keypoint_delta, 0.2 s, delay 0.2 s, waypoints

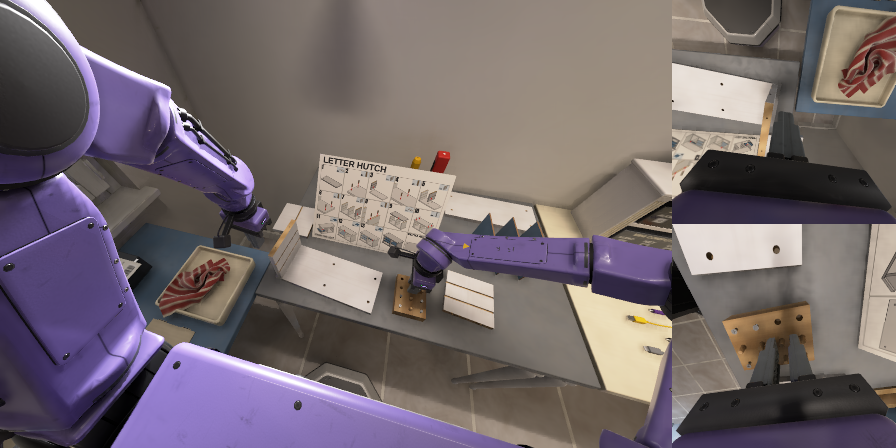R 231 641 266, 0 100 -1, 26 1 96, 18. L -204 489 324, 0 100 1, -94 -1 35, 0. Base. Head 14 52. Camera 698, 0 79 62, 100 0 0

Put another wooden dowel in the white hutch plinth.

R500499498 L499501501502499500502499500 B499500501
